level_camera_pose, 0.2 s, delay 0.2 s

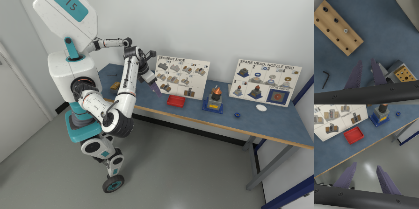R -7 493 662, 36 91 22, 52 0 -85, 64. L -236 672 1195, -1 100 -1, 62 0 -79, 28. Base. Camera 779, 0 67 75, 100 0 0
R498623415536591522552500415064 L441668549499600499562500421028 B500500500

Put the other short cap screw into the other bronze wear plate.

L451670572500600499565500424028
